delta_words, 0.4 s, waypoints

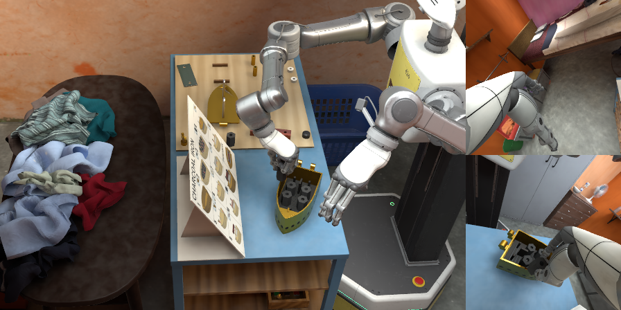R 193 1313 1255, 0 100 1, 88 0 -48, 12, tips 15 31 134, 18 69 136, 7 48 68, -11 47 60. L 271 980 853, 0 100 0, 72 0 70, 104, tips 9 10 133, 25 -112 135, 7 -113 135, -11 -113 131. Base. Camera 1446, 2 71 71, 100 -3 0

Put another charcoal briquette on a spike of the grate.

R right 25 down 5 near 75 tipnear 1 ccw 5 close 12t503520494i503479493m500500500r500500500 L tipaway 0 B501500501
